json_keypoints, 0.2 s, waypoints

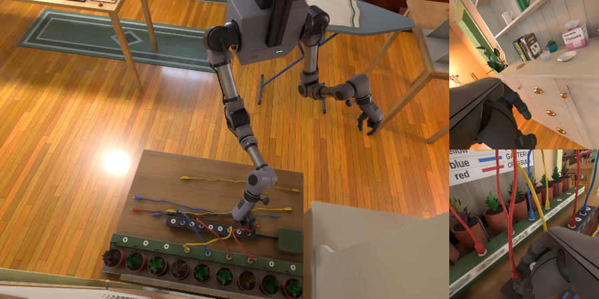R 724 -308 59, 66 11 -75, 4 -99 -11, 0, tips 15 35 124, 21 55 125, 5 45 63, -12 42 56, -28 40 51. L 498 340 179, 27 0 -96, -84 -50 -23, 11, tips 15 -28 124, 22 -65 126, 5 -43 74, -11 -40 66, -27 -38 59. Base. Camera 900 -507 1158, -45 18 -87, 32 95 3
{"right": {"points": [645.9, -321.8, 149.1, 724.1, -298.4, 60.6, 724.9, -318.3, 58.3], "thumb": [15.5, 35.3, 123.6], "index": [21.1, 55.2, 125.3], "middle": [5.0, 44.9, 62.9], "ring": [-11.7, 42.5, 56.0], "little": [-27.8, 40.4, 50.5]}, "left": {"points": [465.5, 340.7, 294.2, 484.7, 332.5, 175.1, 510.6, 348.0, 182.2], "thumb": [15.0, -28.1, 124.0], "index": [22.0, -64.8, 125.6], "middle": [5.0, -43.3, 74.3], "ring": [-11.3, -40.2, 66.0], "little": [-27.1, -38.0, 59.2]}, "base": [0.0, 0.0, 0.000]}

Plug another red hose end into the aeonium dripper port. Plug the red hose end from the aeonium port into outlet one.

{"right": {"points": [645.2, -320.1, 140.7, 722.7, -296.5, 51.5, 723.4, -316.5, 49.2], "thumb": [19.6, 57.2, 114.8], "index": [19.2, 33.5, 114.5], "middle": [5.0, 44.9, 62.8], "ring": [-11.6, 42.5, 55.9], "little": [-27.5, 40.0, 50.8]}, "left": {"points": [464.9, 341.1, 294.1, 483.9, 332.9, 174.9, 510.0, 348.4, 182.1], "index": [22.3, -64.8, 125.6], "middle": [5.0, -43.2, 74.4], "ring": [-11.5, -40.2, 66.1], "little": [-27.4, -37.8, 58.7]}, "base": [0.1, -0.1, 0.000]}
